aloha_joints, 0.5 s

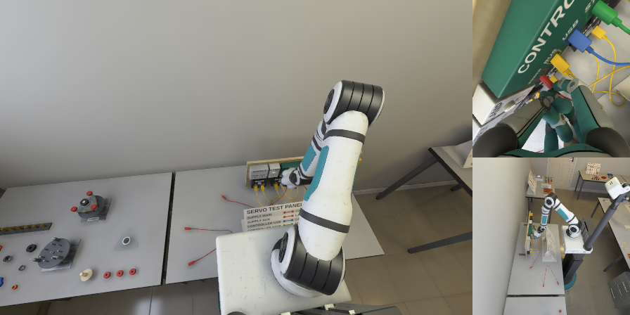R joints 28 50 128 -27 -25 -163, 486 -168 976, 46 -2 -89, -84 30 -45, 16, tips 0 32 87, 13 1 146, -8 -8 125, -2 4 141, 18 4 102. Torso joints 937. Base. Camera 13 175 1875, 59 -9 -80, -14 -99 0
[0.482, 0.870, 2.230, -0.470, -0.442, -2.842, 0.10, 0.000, 0.032, 0.087, 0.013, 0.001, 0.146, -0.008, -0.008, 0.125, -0.002, 0.004, 0.141, 0.018, 0.004, 0.102, 0.937, 0.000, 0.000, 0.000]

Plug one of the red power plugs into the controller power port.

[0.475, 0.872, 2.209, -0.472, -0.435, -2.830, 0.17, 0.000, 0.028, 0.100, -0.007, 0.003, 0.132, -0.013, -0.018, 0.110, 0.012, -0.009, 0.126, 0.020, 0.006, 0.093, 0.937, 0.000, 0.000, 0.000]
